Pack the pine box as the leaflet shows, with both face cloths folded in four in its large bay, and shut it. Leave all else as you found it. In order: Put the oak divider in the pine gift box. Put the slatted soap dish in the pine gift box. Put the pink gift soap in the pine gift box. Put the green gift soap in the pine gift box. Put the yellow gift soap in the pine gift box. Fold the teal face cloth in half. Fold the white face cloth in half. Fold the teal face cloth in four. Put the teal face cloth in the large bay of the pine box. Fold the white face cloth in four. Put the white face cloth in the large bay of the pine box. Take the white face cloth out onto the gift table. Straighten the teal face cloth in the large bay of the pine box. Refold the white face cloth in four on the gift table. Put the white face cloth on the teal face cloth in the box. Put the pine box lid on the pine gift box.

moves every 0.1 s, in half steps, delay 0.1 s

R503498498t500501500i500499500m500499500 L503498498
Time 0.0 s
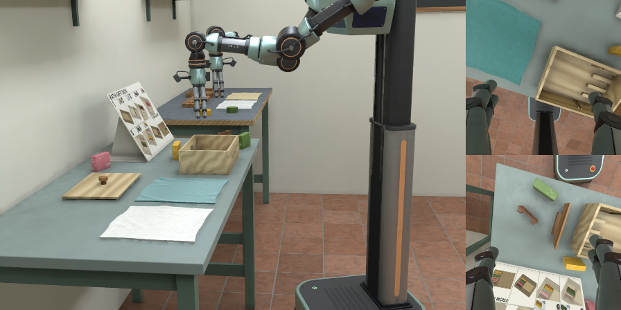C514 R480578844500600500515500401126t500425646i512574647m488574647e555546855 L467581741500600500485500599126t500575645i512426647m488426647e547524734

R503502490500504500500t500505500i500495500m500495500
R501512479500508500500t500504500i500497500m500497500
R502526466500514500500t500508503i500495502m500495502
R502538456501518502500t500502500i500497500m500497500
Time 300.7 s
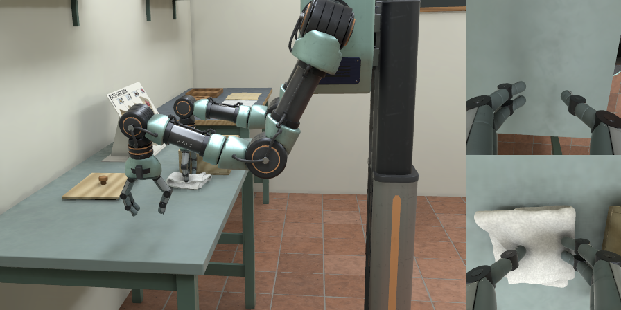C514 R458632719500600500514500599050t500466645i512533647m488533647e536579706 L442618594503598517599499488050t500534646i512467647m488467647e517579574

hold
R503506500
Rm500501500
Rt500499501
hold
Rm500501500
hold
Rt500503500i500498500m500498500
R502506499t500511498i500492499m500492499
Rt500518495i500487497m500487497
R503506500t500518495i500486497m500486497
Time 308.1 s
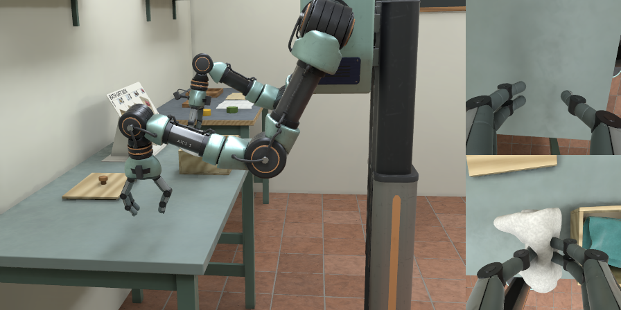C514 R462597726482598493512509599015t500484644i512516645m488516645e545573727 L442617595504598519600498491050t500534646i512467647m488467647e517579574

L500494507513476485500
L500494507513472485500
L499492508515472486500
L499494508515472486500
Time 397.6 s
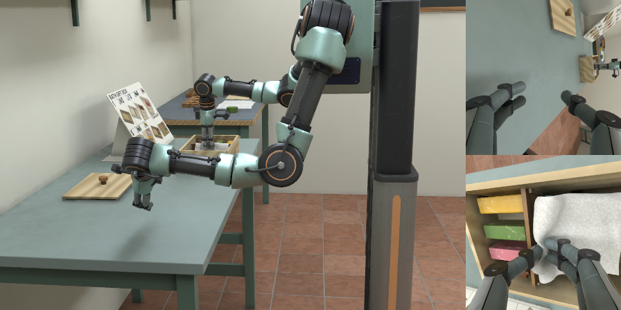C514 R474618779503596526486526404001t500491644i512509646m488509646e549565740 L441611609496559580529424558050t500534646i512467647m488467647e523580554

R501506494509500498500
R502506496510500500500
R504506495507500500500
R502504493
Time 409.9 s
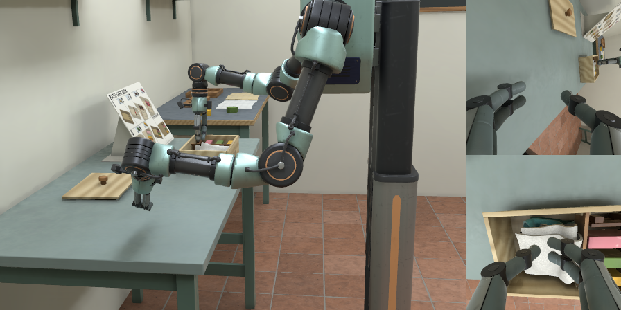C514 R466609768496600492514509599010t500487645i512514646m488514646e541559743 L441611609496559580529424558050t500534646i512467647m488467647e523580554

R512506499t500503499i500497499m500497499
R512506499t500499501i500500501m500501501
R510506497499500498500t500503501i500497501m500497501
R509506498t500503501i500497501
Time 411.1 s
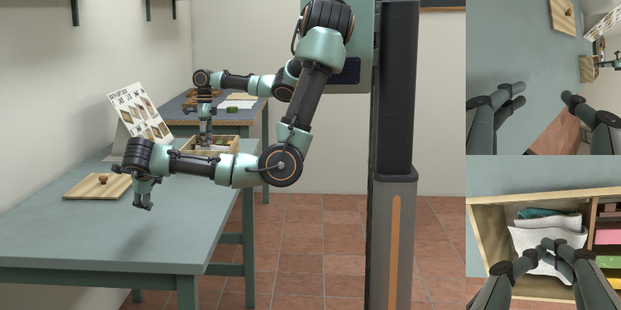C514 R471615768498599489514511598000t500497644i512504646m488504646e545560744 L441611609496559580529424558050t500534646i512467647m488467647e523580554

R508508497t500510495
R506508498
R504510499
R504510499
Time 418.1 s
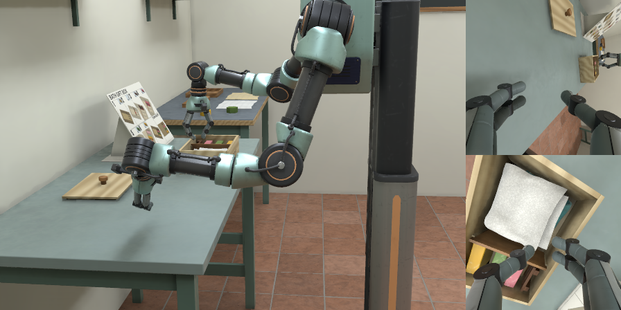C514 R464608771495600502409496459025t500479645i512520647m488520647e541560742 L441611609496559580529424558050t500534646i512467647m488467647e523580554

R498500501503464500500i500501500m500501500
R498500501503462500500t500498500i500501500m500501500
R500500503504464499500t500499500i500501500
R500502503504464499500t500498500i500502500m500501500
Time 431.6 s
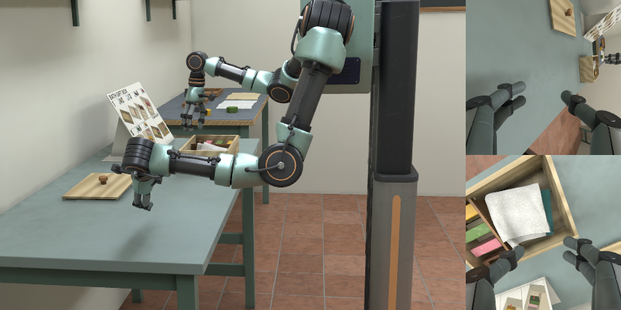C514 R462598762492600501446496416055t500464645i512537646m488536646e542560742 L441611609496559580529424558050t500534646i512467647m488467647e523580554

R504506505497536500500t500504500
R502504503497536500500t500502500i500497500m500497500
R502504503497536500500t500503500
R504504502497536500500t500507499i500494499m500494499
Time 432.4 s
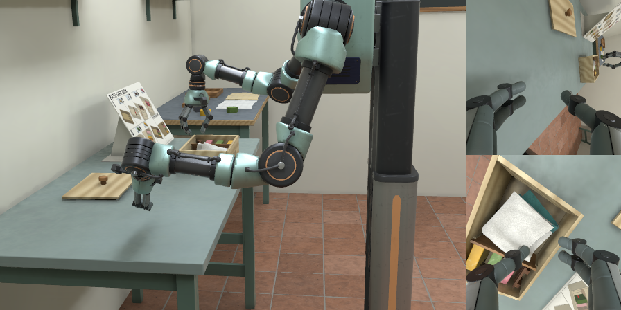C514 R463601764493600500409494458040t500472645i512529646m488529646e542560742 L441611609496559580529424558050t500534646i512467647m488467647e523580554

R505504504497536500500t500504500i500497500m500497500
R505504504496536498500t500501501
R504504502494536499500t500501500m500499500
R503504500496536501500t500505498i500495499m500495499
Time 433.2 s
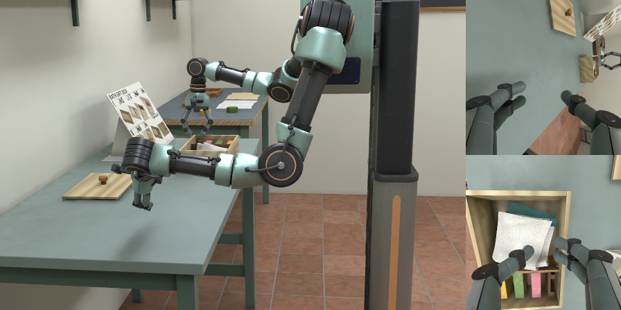C514 R463604766494600497401494512027t500478645i512522647m488523646e542560743 L441611609496559580529424558050t500534646i512467647m488467647e523580554

R504504502496536498500t500503499i500497499m500498500
R505504504497536500500t500508497i500493498m500494498
R505504504497536500500t500501500i500499500m500499500
R506504501497536500500t500503500i500497500m500497500
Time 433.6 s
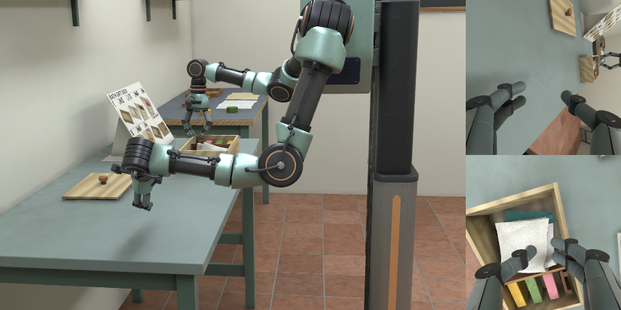C514 R464605767494600496408496539017t500483644i512517646m488518646e542559743 L441611609496559580529424558050t500534646i512467647m488467647e523580554

R503504500498536497500t500500502i500499501m500499501
R503504500498538497500t500499500i500500501m500501500
R503506500498538497500t500503499i500497499m500498499
R504506502499536498500t500502500i500497500m500497500
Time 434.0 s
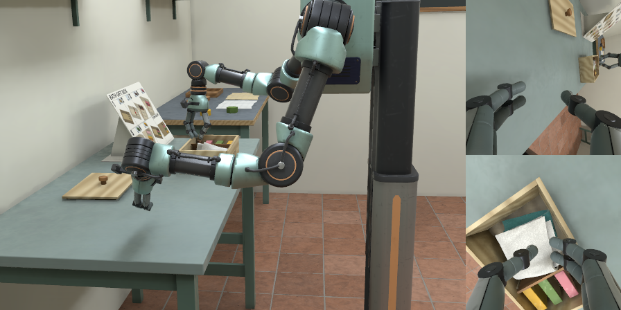C514 R464607767495600496423499563017t500483645i512517647m488518646e541559743 L441611609496559580529424558050t500534646i512467647m488467647e523580554

R504506502499536498500t500502500i500498499m500499500
R504506502499536496500t500504499i500496499m500497500
R504506502499536496500t500502500i500497500m500496500
R503504500499536498500t500502501
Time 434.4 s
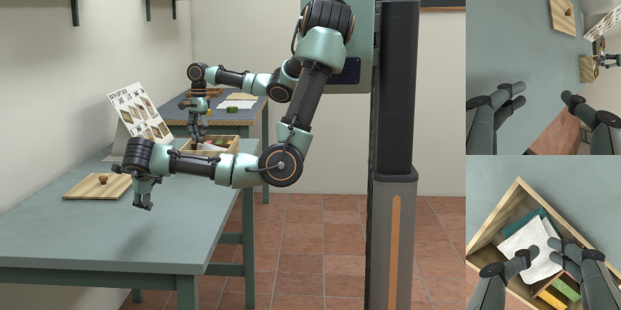C514 R465609768496600496443501582010t500487644i512513646m488515646e541560742 L441611609496559580529424558050t500534646i512467647m488467647e523580554

R503504500499536498500t500501501i500498501m500497501
R504506502498536497500t500500501i500499500m500500501
R501506502498536497500t500505498i500496499m500497499
R501506502499536498500t500505500i500495500m500495500
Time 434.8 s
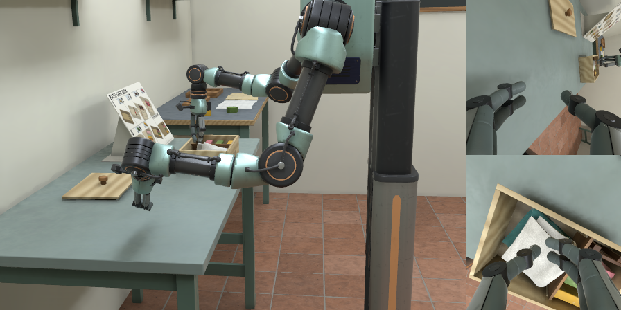C514 R465611768497600495467504594007t500488645i512511646m488512647e540560742 L441611609496559580529424558050t500534646i512467647m488467647e523580554

R501504502499536498500
R503504500500536497500t500503501i500496500m500496500
R503504500500536497500t500503500i500497500m500495500
R503504500499528498500t500503499i500497499m500497499
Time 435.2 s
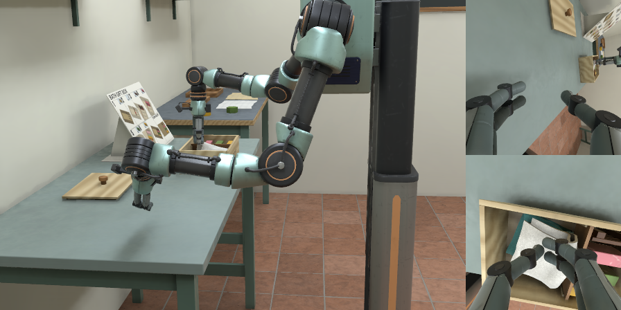C514 R465612769498600495494504600000t500493645i512506646m488507647e539560741 L441611609496559580529424558050t500534646i512467647m488467647e523580554

R503502500499520498500t500507497i500494498m500494498
Rt500512494i500490496m500491496
R503498498500502500500m500491496
hold
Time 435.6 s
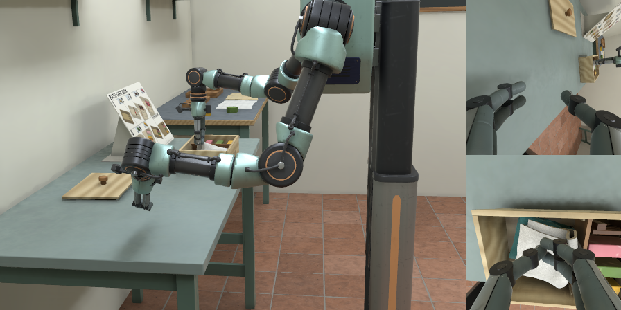C514 R465613769498600495507505600000t500497644i512503646m488504646e539560741 L441611609496559580529424558050t500534646i512467647m488467647e523580554

Rt500510495i500492496
R503498500
R503502500500502500500
R504504499500504500500
R503506498499504498500
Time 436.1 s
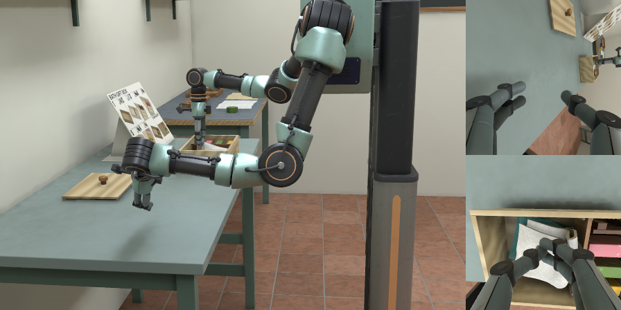C514 R465614769498600495508505600000t500497644i512503646m488503646e539560741 L441611609496559580529424558050t500534646i512467647m488467647e523580554

R502508499499506498500
R502510499
R503510498502504499500
R503510498502504499500
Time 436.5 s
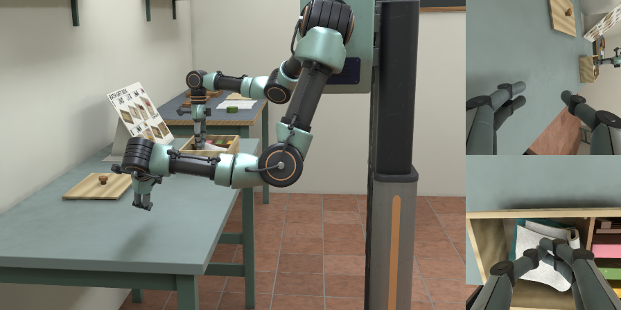C514 R465616769499600494511506599000t500497644i512503646m488503646e539560741 L441611609496559580529424558050t500534646i512467647m488467647e523580554

R503508500
R503508500500502500500
R502508499
R502508499
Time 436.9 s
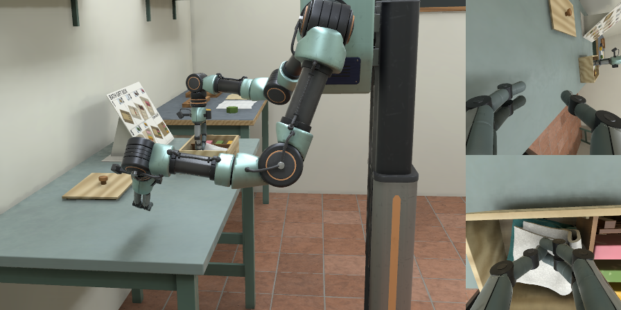C514 R465619769500600495513505599000t500497644i512503646m488503646e538561740 L441611609496559580529424558050t500534646i512467647m488467647e523580554

R502508499
R502508499
R500510500
R502510499
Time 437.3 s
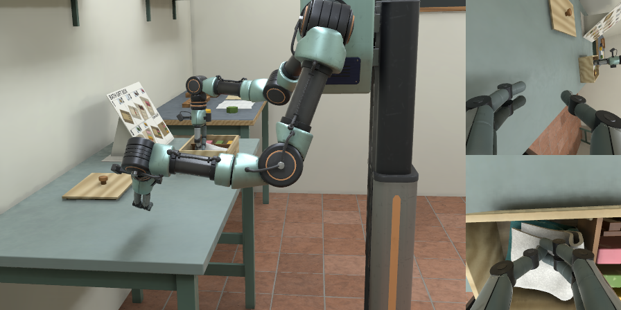C514 R465621770500600495513505599000t500497644i512503646m488503646e538561739 L441611609496559580529424558050t500534646i512467647m488467647e523580554

R502510499
R502508499
R502508499
R502506499
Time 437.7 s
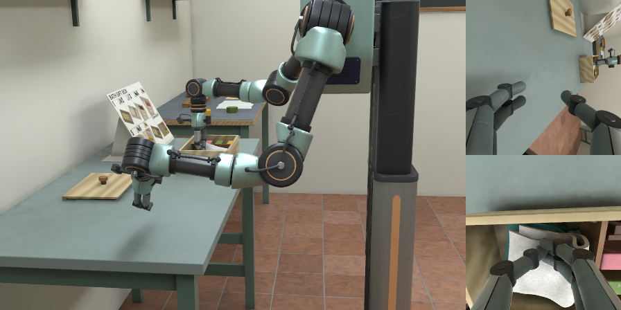C514 R465623770500600495513505599000t500497644i512503646m488503646e537562738 L441611609496559580529424558050t500534646i512467647m488467647e523580554

R502502499
hold
R502498499
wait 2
R502498496
R502498493
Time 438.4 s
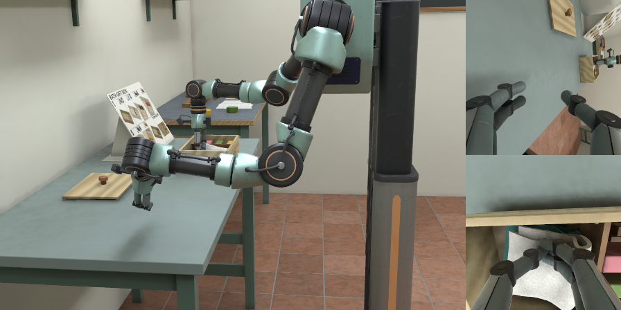C514 R465624770500600495513505599000t500497644i512502645m488503646e537562738 L441611609496559580529424558050t500534646i512467647m488467647e523580554

R503498490
R504500489497502500500
R504498489
R503496488497500500500
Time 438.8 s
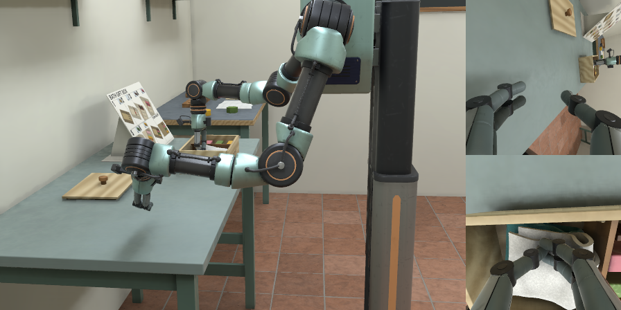C514 R465624768500600494514506599000t500497644i512502645m488503646e537562738 L441611609496559580529424558050t500534646i512467647m488467647e523580554

R503496488
R502498489498500501500
R502498489498500501500
R502498489
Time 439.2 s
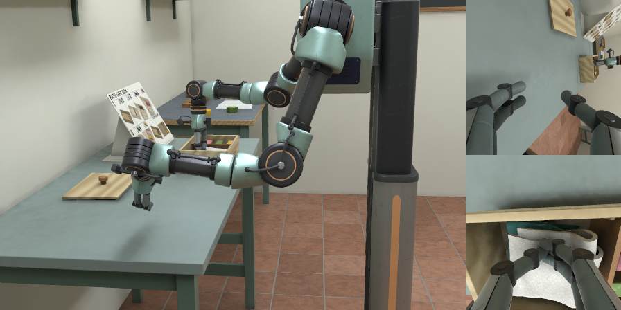C514 R465624766500600492514508599000t500498644i512502645m488503646e538563737 L441611609496559580529424558050t500534646i512467647m488467647e523580554

R500498490498500501500
R501498492
hold
hold
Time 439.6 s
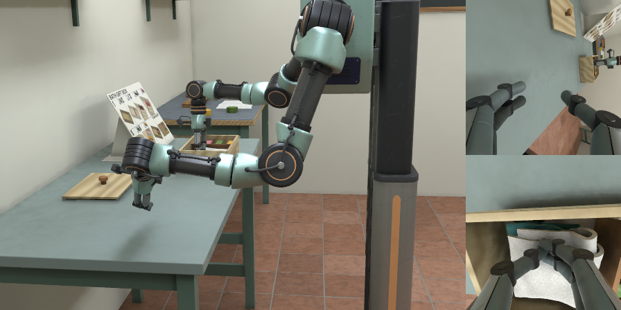C514 R465624764499600492514509599000t500498644i512502645m488503646e539563737 L441611609496559580529424558050t500534646i512467647m488467647e523580554

hold
R502490499
R502482499
R502472499502500499500
R500466500
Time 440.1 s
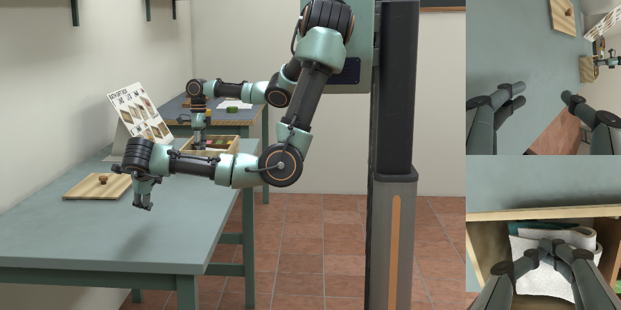C514 R465622764499600491514509599000t500498644i512502645m488503646e539563737 L441611609496559580529424558050t500534646i512467647m488467647e523580554

R496464501503500500500
R493466500
R493466500504500502500t500504497i500497498m500496498
R492466499t500498500i500503500m500501500
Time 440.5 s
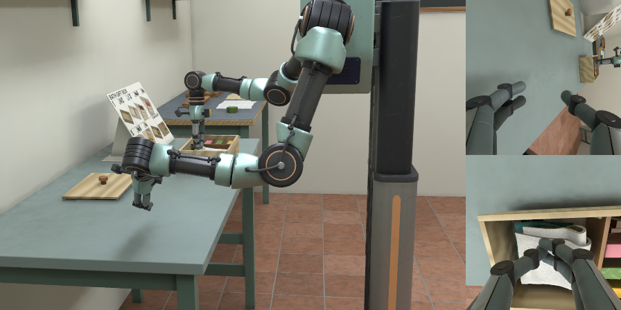C514 R464615764499600493514507599000t500498644i512502645m488503646e538562739 L441611609496559580529424558050t500534646i512467647m488467647e523580554

R488466497502500503500t500485502i500515502m500513501
R485468497502500503500t500493502i500507502m500506501
R483472498504500502500t500487501i500513501m500512501
R483474498504500502500t500496500i500504500m500504500
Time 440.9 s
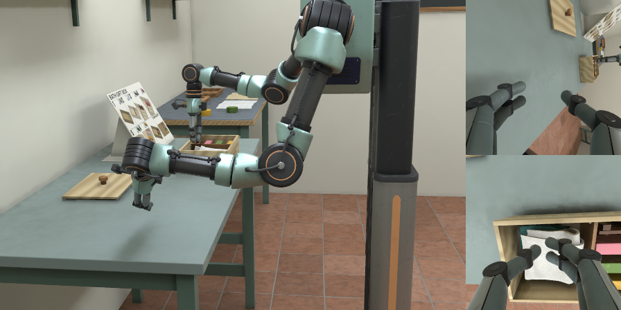C514 R461608764497600496514505599006t500488646i512511647m488511646e537561739 L441611609496559580529424558050t500534646i512467647m488467647e523580554

R482476499502500503500t500489500i500511500m500511500
R477476500502500503500t500497500i500503500m500503500
R476478501504500502500t500490500i500510500m500510500
R473478501504500502500t500497500i500504500m500503500
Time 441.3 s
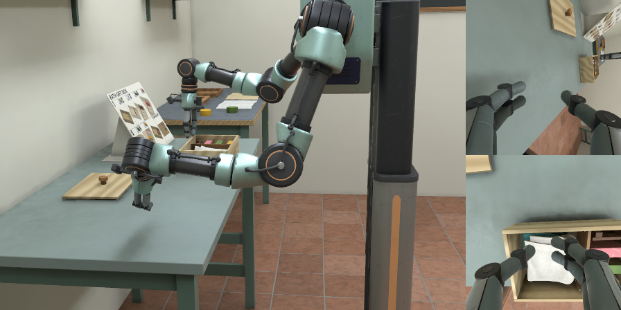C514 R456604765495600498514503599022t500480646i512519647m488519647e532559738 L441611609496559580529424558050t500534646i512467647m488467647e523580554

R473482501502500503500t500489500i500511500m500511500
R476484501502500503500t500497500i500503500m500503500
R480486503504500502500t500490500i500510500m500511500
R486490501t500485500i500516500m500516500
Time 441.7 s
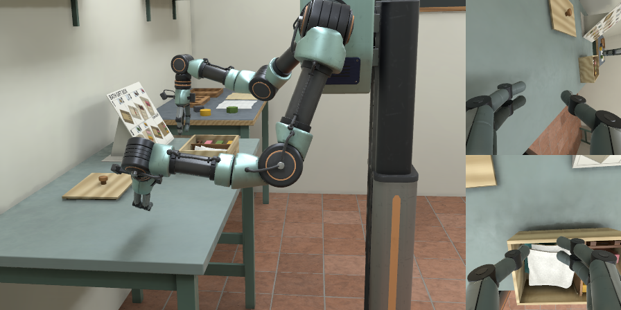C514 R449600765494600500514501599038t500472646i512527647m488527647e526557736 L441611609496559580529424558050t500534646i512467647m488467647e523580554

Rt500485500
R500498500
R503498500
hold
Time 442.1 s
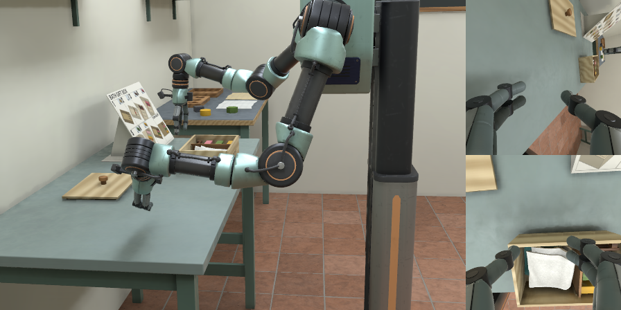C514 R448600766494600501514500599068t500457646i512542647m488542647e524556735 L441611609496559580529424558050t500534646i512467647m488467647e523580554

hold
hold
R497498482501502502500t500501500
R489498463t500501500
R480500445500500503500t500504500i500497500m500497500
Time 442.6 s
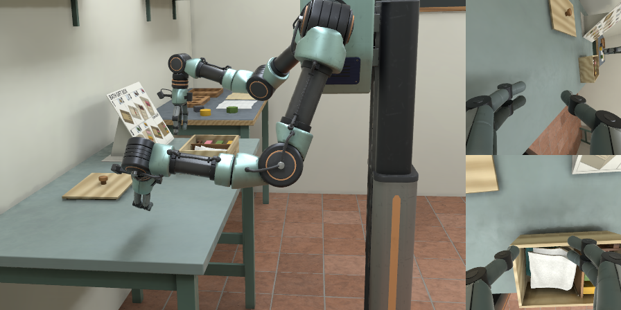C514 R447600763493600501514500599069t500456646i512543647m488542647e524556734 L441611609496559580529424558050t500534646i512467647m488467647e523580554

R473500432t500503500
R474502427501500502500t500504500i500497500m500497500
R476502425501500502500t500501500i500498500m500498500
R480504427t500504500i500497500m500497500
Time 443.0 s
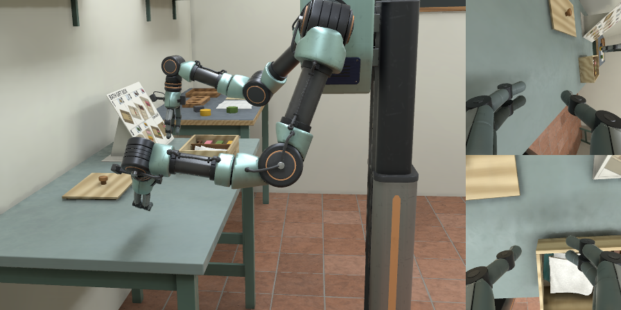C514 R441601749492600502514500599063t500460646i512540647m488540647e521560727 L441611609496559580529424558050t500534646i512467647m488467647e523580554

R480504427t500501500i500498500m500498500
R478504429t500504500i500497500m500497500
R477504430t500501500i500499500m500499500
R477508430t500500499
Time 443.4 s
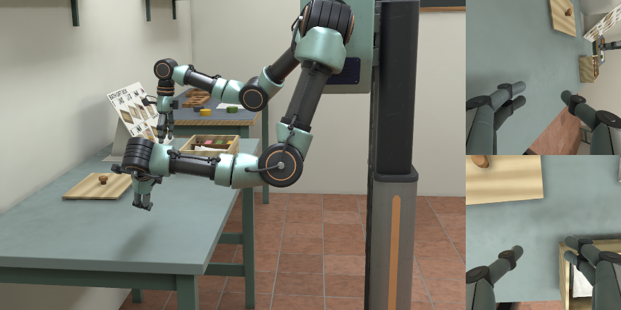C514 R436602733492600502514500599058t500463646i512538647m488537647e517563716 L441611609496559580529424558050t500534646i512467647m488467647e523580554

R478510431t500499500i500499500
R478512429499500498500
R481514429499500496500t500501500m500499500
R484516429499500496500t500501500
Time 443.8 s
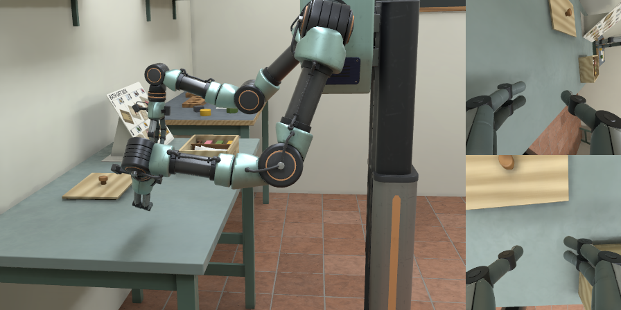C514 R431605718493600501514500599058t500462646i512537647m488537647e513564705 L441611609496559580529424558050t500534646i512467647m488467647e523580554

R486516433499500496500
R484518437500500493500
R482518441500500493500
R487516450499500496500
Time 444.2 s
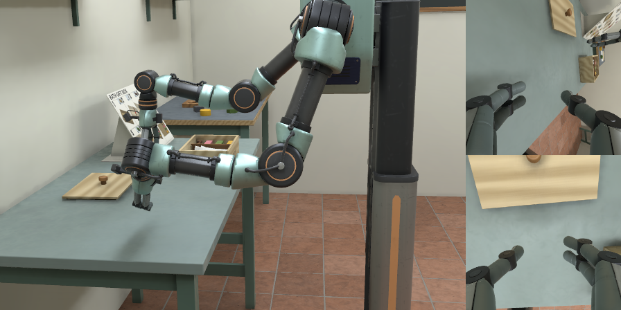C514 R427609704498600501514499599057t500463645i512537647m488537647e508562695 L441611609496559580529424558050t500534646i512467647m488467647e523580554

R493510468499500498500
R498504484499500498500
hold
hold
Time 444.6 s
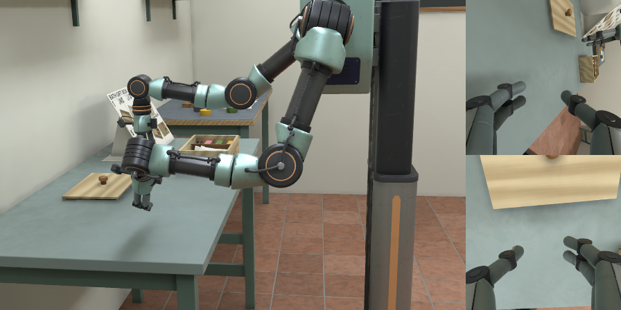C514 R425611697500600500514500599057t500463646i512537647m488537647e505559690 L441611609496559580529424558050t500534646i512467647m488467647e523580554

hold
hold
B501500500
B507499500
B519497500
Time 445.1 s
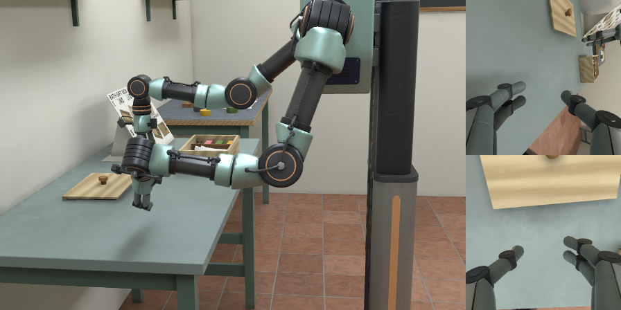C514 R425611698500600500514500599057t500463645i512537647m488537647e505559691 L441611609496559580529424558050t500534646i512467647m488467647e523580554

B533494500
B544492500
B549492500
R497502502 B551492500
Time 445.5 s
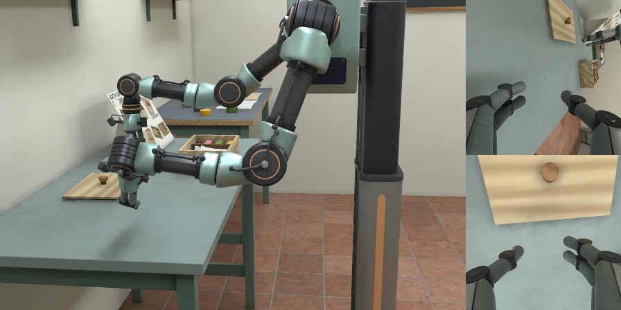C514 R414611701500600500514500599057t500463645i512537647m488537647e492558694 L430610612495559580529424558050t500534646i512467647m488467647e511580558

B548492500
B541493500
B529495500
B515497500
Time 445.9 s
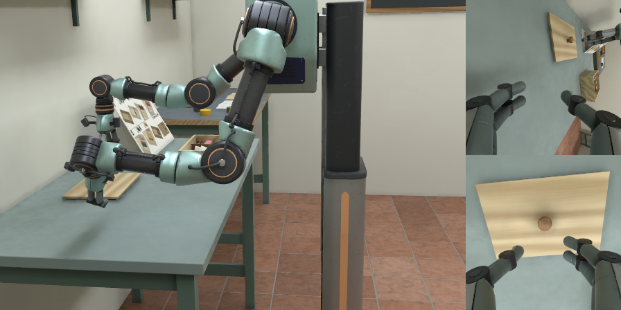C514 R392612708500600500514500599057t500463646i512537647m488537647e472559700 L408611619496559580529424558050t500534646i512467647m488467647e491580564

hold
hold
hold
hold
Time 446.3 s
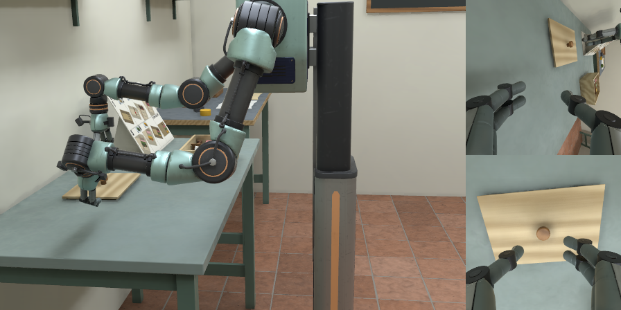C514 R389611709500600500514500599057t500463646i512537647m488537647e469559702 L406610620496559580529424558050t500534646i512467647m488467647e488581565

hold
hold
hold
hold
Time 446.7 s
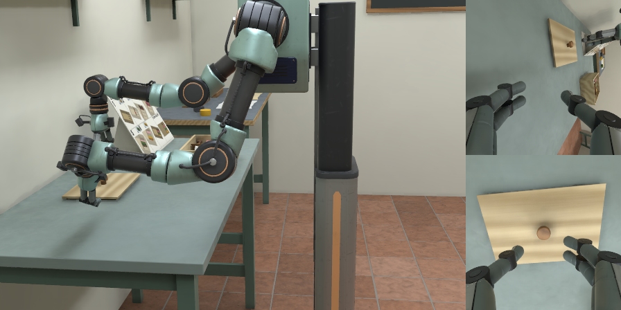C514 R389612709500600500514500599057t500463646i512537647m488537647e469558702 L405611620496559580529424558050t500534646i512467647m488467647e487580565

hold
hold
R500502500i500499500
R499506498
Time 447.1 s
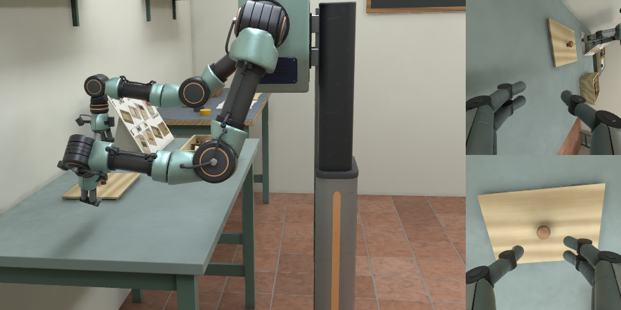C514 R389611709500600500514500599057t500463646i512537647m488537647e469559702 L406611620496559580529424558050t500534646i512467647m488467647e487580565

R499508498500498500500t500501500
R502508499i500499500m500499500
R502506499
R502508499500498500500
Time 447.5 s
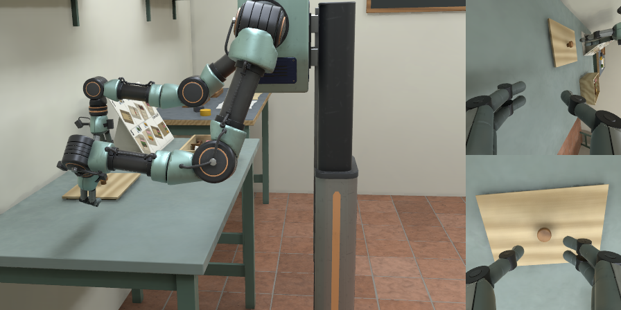C514 R389613708500600500514500599056t500463646i512536647m488536647e468558702 L405611620496559580529424558050t500534646i512467647m488467647e487580565

R502508499
R503510500i500499500m500499500
R502510499
R502510499500498500500
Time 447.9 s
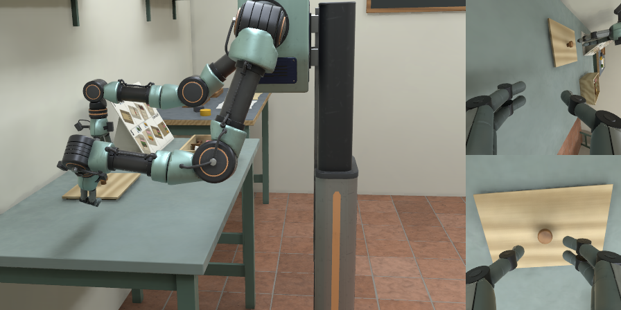C514 R388616708500600500513500599055t500464646i512536647m488536647e468558701 L405611620496559580529424558050t500534646i512467647m488467647e487580565

R500508497
R502510499t500501500i500499500m500499500
R500510500t500504499i500497499m500497499
R501510502t500501500i500499500m500499500
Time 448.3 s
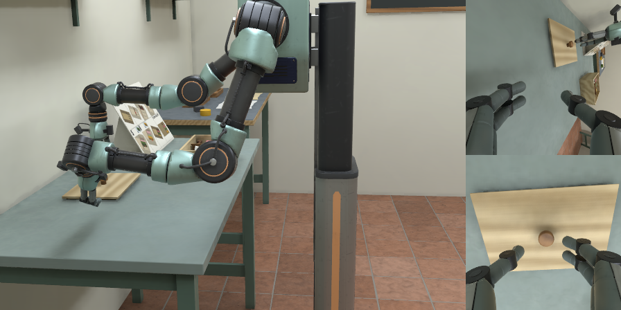C514 R388618708501600500512500599054t500464646i512535647m488535647e468557701 L405611620496559580529424558050t500534646i512467647m488467647e487580565

R503508500
R503508500
R503508500t500501500i500499500m500499500
R503510500t500501500i500499500
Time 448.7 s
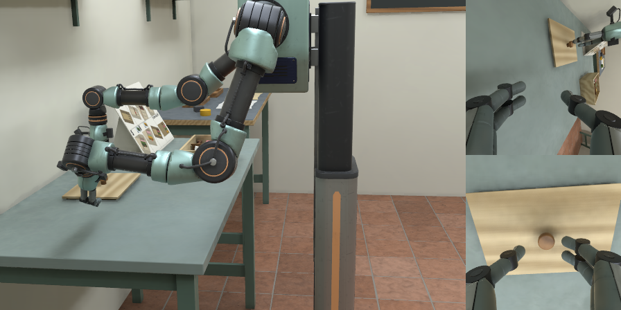C514 R388621708500600500512500599052t500465645i512534647m488534647e467557701 L405611620496559580529424558050t500534646i512467647m488467647e487580565

R503510500
R501508502
R501508502t500501500i500499500m500499500
R503508500
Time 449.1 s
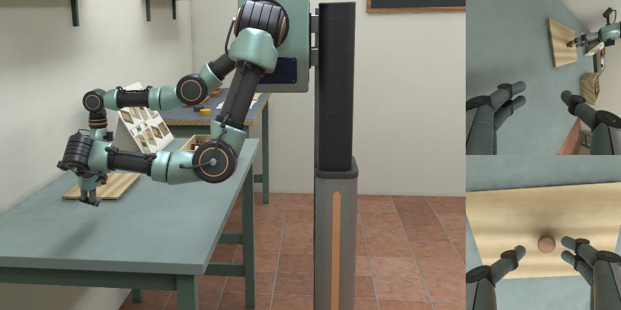C514 R388623708501600500512500599051t500466645i512533647m488534647e467556702 L405611620496559580529424558050t500534646i512467647m488467647e487580565

R504508499
R504510499
R503510500
R503508500t500501500i500499500m500499500
